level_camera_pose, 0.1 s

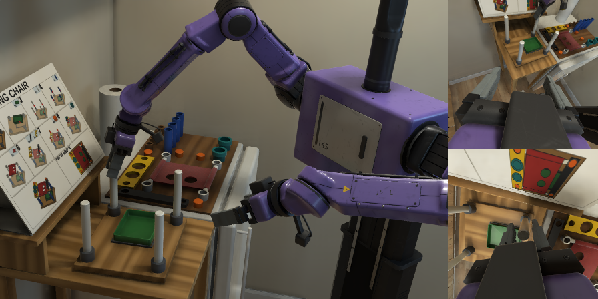R -252 720 1302, -30 95 -7, -23 0 97, 36. L 67 595 940, -61 58 55, 67 0 75, 94. Base. Camera 1735, 3 44 90, 100 -7 0
R437680576470595493477500597036 L517649485439558555567500575094 B500500500

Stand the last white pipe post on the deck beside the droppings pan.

R437680576470595493477500597050
